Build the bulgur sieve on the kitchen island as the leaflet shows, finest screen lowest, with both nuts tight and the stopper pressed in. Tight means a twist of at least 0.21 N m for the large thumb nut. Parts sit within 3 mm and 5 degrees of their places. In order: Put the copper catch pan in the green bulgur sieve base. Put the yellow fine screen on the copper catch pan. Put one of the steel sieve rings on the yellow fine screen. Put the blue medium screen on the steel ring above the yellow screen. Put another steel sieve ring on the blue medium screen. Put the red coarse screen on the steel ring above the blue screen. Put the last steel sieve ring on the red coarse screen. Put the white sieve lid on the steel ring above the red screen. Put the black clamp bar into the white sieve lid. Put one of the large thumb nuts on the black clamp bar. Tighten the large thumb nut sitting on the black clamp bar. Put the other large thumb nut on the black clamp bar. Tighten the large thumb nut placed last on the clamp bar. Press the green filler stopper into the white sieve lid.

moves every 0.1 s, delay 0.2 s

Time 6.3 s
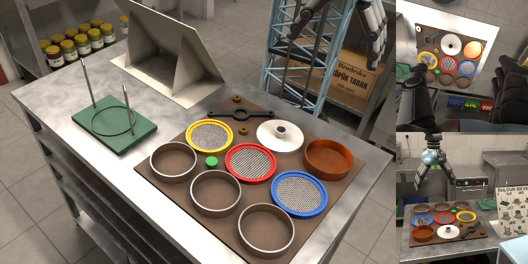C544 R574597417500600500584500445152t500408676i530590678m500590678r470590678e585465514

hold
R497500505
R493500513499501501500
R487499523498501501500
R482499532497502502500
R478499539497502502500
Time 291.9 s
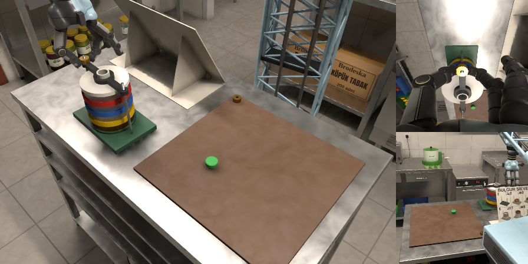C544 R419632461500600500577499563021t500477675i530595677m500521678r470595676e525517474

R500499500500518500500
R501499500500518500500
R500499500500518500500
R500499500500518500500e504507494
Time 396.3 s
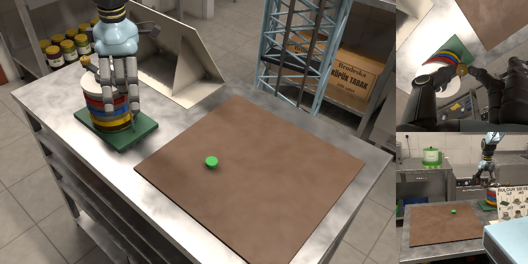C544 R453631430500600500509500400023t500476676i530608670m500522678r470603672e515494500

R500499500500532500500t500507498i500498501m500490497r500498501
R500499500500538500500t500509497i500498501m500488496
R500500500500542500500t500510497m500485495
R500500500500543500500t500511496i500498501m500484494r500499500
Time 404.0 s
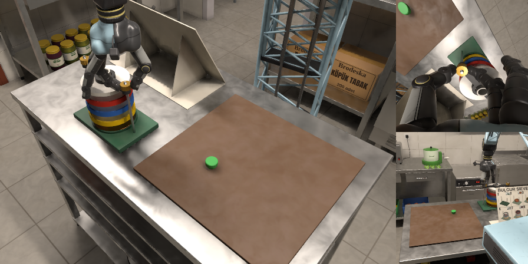C544 R453631430501600500400501491022t500476675i530594676m500521678r470594677e529495487

Rt500506498m500490496
Rt500501500i500501500m500499500
Rt500499500m500501500
hold
Rt500499500m500501500
hold
Rt500497499m500503499
Rt500496499
Rt500497500i500502499m500502500r500502499
Rt500499500i500515492r500515492
R501500500500496500500i500517491m500501500r500517491
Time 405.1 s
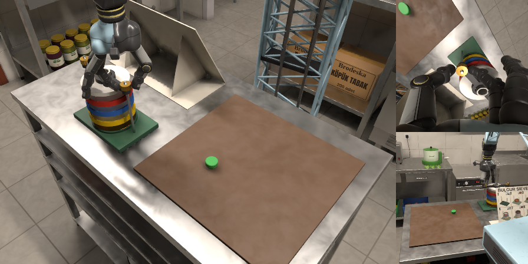C544 R453631430501600500400501491029t500473675i530595676m500525678r470594677e529495487

R501500500500489500500i500516490r500521487
R500501500500479500500i500516489r500517488
R499500501500467500500i500513490r500512491
R500500500500459500500i500509492r500508494
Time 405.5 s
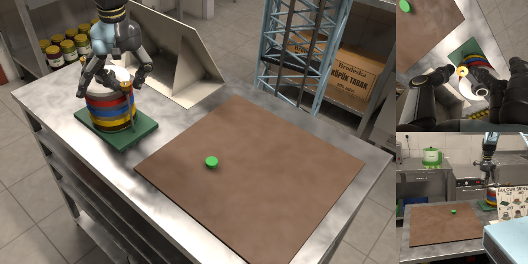C544 R454631430501600500401501484032t500471675i530610668m500526678r470611668e528495487

R500500500500456500500
R500500500500456500500i500503497r500502498
R500500500500456500500i500503497
R500500501499456500500i500503497
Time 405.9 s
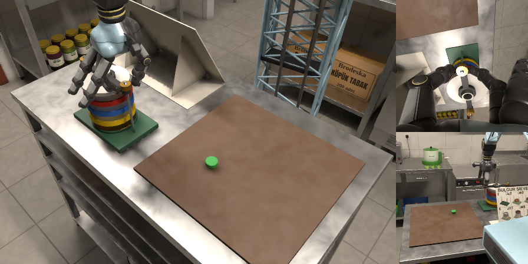C544 R454631430500600500422500438032t500471675i530620661m500526678r470624657e524494492

R500500501500456499500
R500500500500459499500i500503497r500503497
R500500499500465500500i500503497r500503497
R501500500499475500500
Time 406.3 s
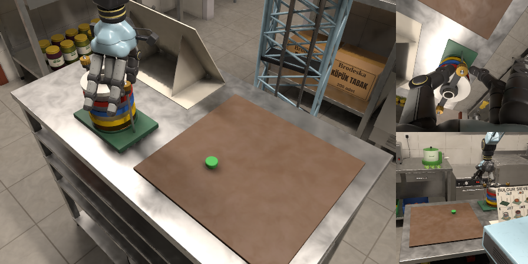C544 R453631430500600500473500404032t500471675i530617663m500526678r470620661e518494497

R500500500500488500500i500505496r500503497
R500500500500497500500i500506495r500503497
Rr500503497
Ri500505496r500503497
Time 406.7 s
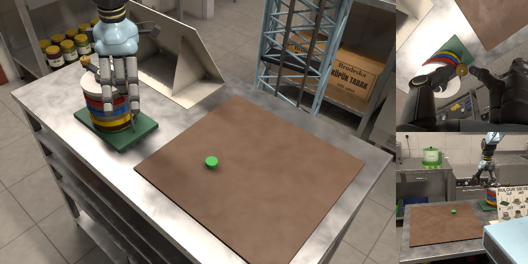C544 R453631430501600500510500400032t500471675i530616665m500526678r470619662e515494501

Ri500505496r500503497
Ri500505496
R500500500t500502500i500503497m500498500r500508493
Rt500504500m500496500r500509492
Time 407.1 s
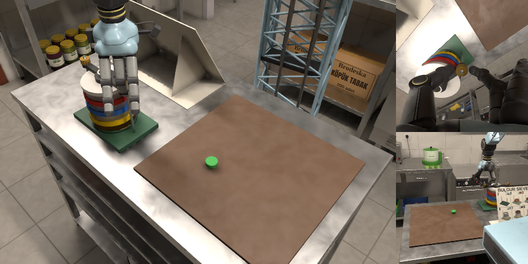C544 R453631430501600500509500400032t500471675i530621660m500526678r470616664e515494501

hold
Rt500504500m500496500
Rt500499500m500496500
Rt500502499m500497499
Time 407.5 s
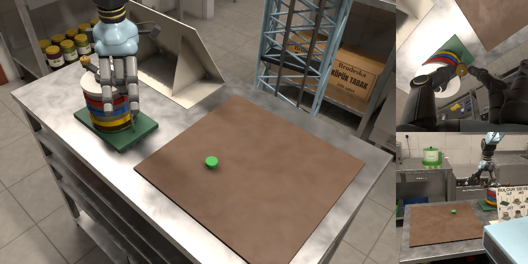C544 R453631430501600500509500400026t500474676i530624657m500523678r470620661e515494501

Rt500507498i500495504m500490496r500502498
Rt500512496i500493506m500483493r500498502
Rt500513496i500492506m500482493r500494505
Rt500513496i500492506m500481493r500493505
Ri500492506r500493505
Ri500492505r500495504
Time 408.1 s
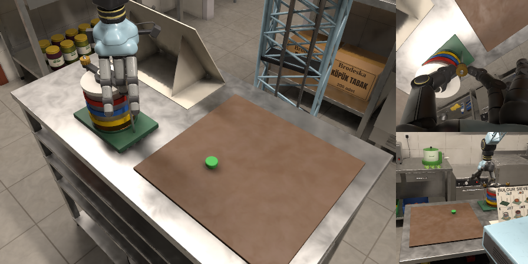C544 R453631430501600500509500400023t500476675i530618662m500521677r470617664e515494501

Ri500492505r500494504
R500499500500501500500i500492505r500496503
R500499500500509500500i500492505r500499501
R500500500500518500500i500492505
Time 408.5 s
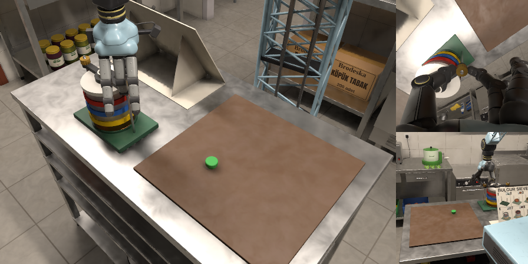C544 R453631430501600500509500400022t500476675i530608669m500521677r470610669e515494501

R500500500500529500500i500492504
R500499500500536500500
R500499500500540500500e516499485
R500499500500542500500i500497501
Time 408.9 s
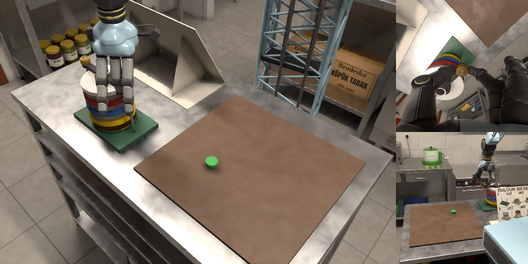C544 R453631430501600500487500401022t500476675i530599674m500521677r470608670e517494499

R500499500501543500500
R500499500501543500500
R500500500500541500500
R500499500500538500500
